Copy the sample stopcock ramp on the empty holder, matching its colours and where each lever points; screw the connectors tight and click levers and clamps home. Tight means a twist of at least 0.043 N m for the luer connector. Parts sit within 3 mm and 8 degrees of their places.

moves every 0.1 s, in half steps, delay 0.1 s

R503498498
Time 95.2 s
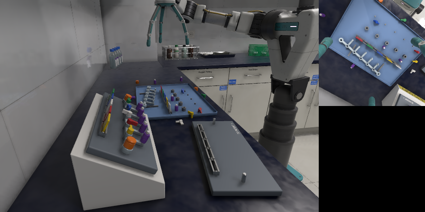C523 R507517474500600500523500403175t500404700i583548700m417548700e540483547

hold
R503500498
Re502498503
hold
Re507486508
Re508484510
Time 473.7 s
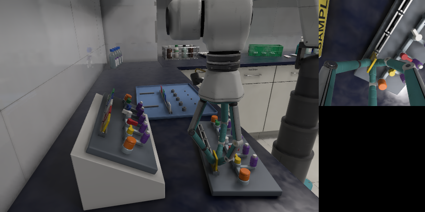C523 R532571339502600497600498497000t500493698i504504698m497504699e534481429

hold
hold
hold
Rt500519492i476485487m523485487
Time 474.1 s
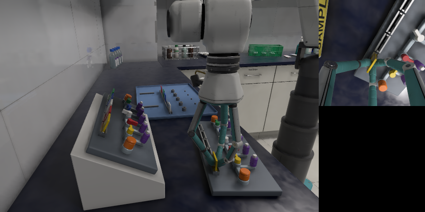C523 R532572339502600495600498497000t500493698i504504699m496504699e534481430

Rt500506498i492495497m508495497
Rt500499500i501500500m499500500
Rt500499500i501500500m499500500
Rt500499500i501500500m499500500
Rt500499500i501501500m499501500
Rt500495500i506503500m494503500
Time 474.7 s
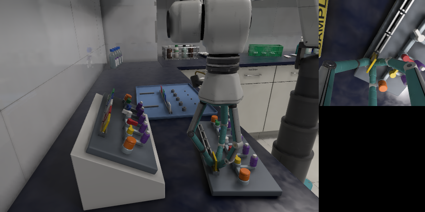C523 R531572339502600495600498497005t500490699i506506699m494506699e534482430

Rt500491500i508503500m490504500
Rt500493501
Rt500498501m496501500
Ri503501501
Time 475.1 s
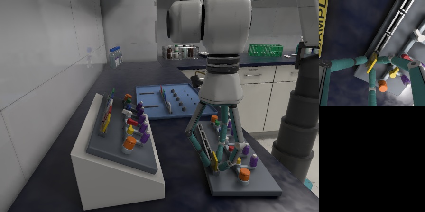C523 R532572339502600495600498497022t500482699i514509699m485509699e534482430

hold
Ri501500500
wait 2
R501474511t500499500
R497452527
R489440566500498500500
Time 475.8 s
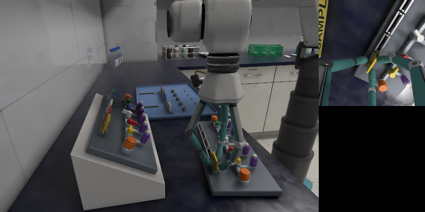C523 R531570340502600495600498497022t500482700i515509699m485509699e533480432

R481444606e449464602
R474458643502496499500
R471468662502496499500
R471480674503494501500
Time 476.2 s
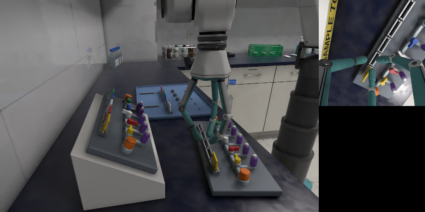C523 R527562358501600495600499499023t500482700i515509699m485509699e525475450

R469486675503494501500
R469490675503494501500
R469492675504494500500
R472492676
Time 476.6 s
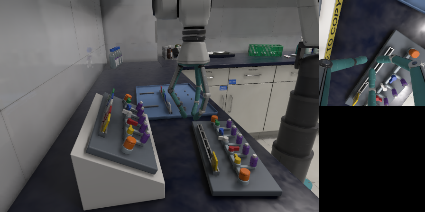C523 R522561385501600495600499502023t500482700i515509699m485509699e521473477

R472492676504494500500
R472494676
R470494677504494500500
R469494675
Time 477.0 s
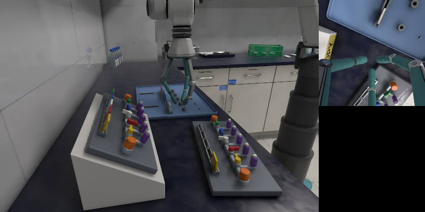C523 R517560413501600497600500505023t500482700i515509699m485509699e524470502

R469494675503494501500
R469492675
R470494677503494501500
R470494677
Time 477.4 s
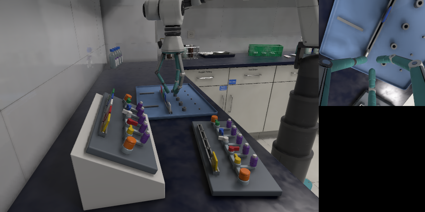C523 R511560440500600497600500507023t500482700i515509699m485509699e534467526

R469494675504494500500
R469498675
R470502672503494501500e588476595
R472510664e583482584
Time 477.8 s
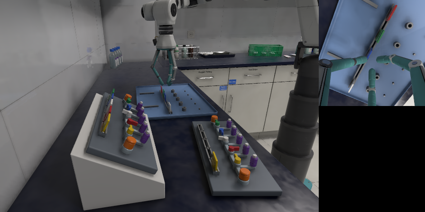C523 R506560467501600499599500510023t500482700i515509699m485509699e548463543

R475518649503496501500e571486566
R481528614e549492543
R488536578
R494530542501498502500
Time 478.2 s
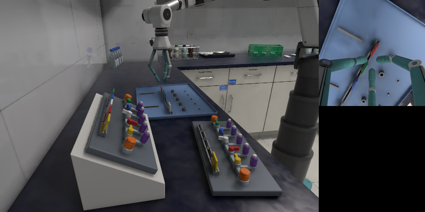C523 R502564487500600499599500512023t500482700i515509699m485509699e557461551

R499518519
hold
R504500503500500500500
hold
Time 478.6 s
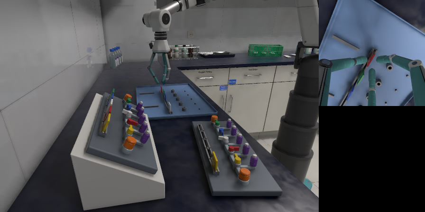C523 R502566490500600500599500513023t500482700i515509699m485509699e558461552

hold
R504514495500498500500
R507532492
R507546492
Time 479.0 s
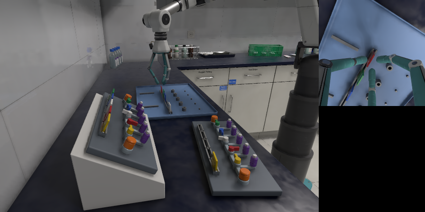C523 R502568489500600500599500513023t500482700i515509699m485509699e557461551

R505548493500498500500
R503534496
R503518498
hold
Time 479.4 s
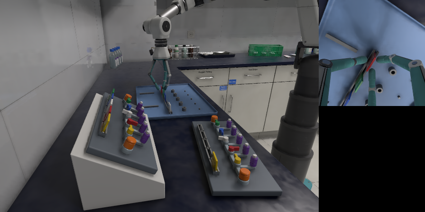C523 R502574488500600500599500514023t500482700i515509699m485509699e555462549

hold
hold
Rt500505500i496498500m504497500
hold
Rt500505500i496498500m504497500
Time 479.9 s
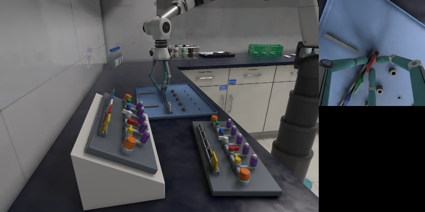C523 R502575488500600500599500514015t500486700i512507699m488507699e555462549

Rt500505500i496498500m504498500
Rt500505500i496498500m504498500
Rt500505500i496498500m504498500
Rt500501500i496497500m504497500
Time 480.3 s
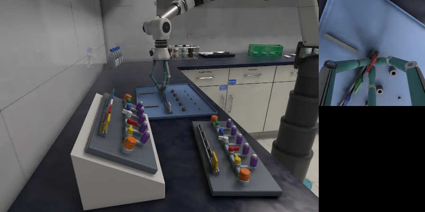C523 R502575488500600500599500514006t500491700i508506700m492505700e555462549

Ri496497500m500499500
R503488501i496497500
R503472501t500503499i499498499m502498499
R503458501t500513495i487492493m515491493
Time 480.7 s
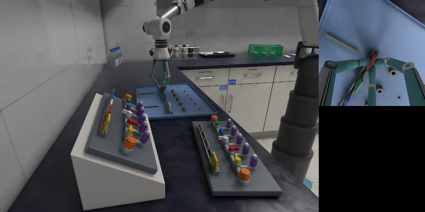C523 R502574488500600500599500514004t500490700i505504700m493505700e555462550

R504450500t500523490i475485486m527484486
R504456500t500529487i468480481m532480482
Rt500527488m532480482
hold
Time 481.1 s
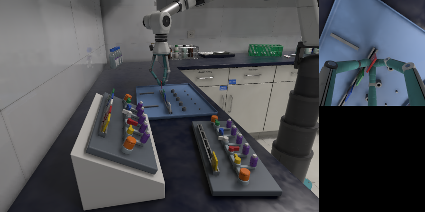C523 R502567489500600499599500514000t500493699i503504698m496503698e557461551

R502492499
hold
hold
hold
R509490475
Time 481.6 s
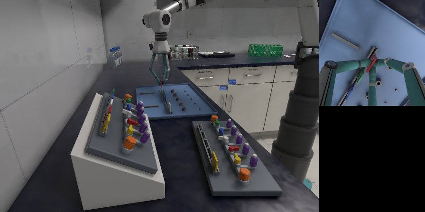C523 R502567489500600500599500514000t500493699i503504698m496503698e557461551

R515484444498502501500
R523476402497504499500
R529472372496504500500
R535474350496504500500
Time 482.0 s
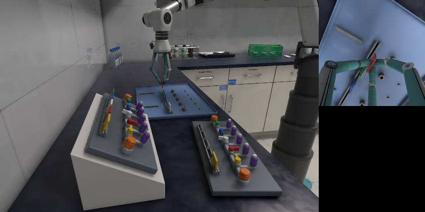C523 R504565480500600499599500513000t500493699i503504698m496503698e552462547

R538476337494506501500
R541480331493506499500
R541484326493506499500
R541486326493506499500e423520394
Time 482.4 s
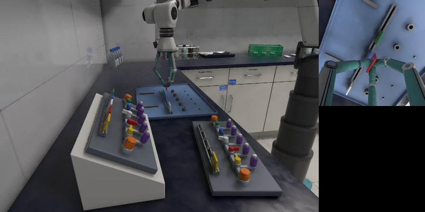C523 R509561455500600496600500510000t500493699i503504698m496503698e541465535

R541488326493506499500e426518383
R541488326493506499500e431514376
R541488326493506499500e437512370
R541490326493504499500
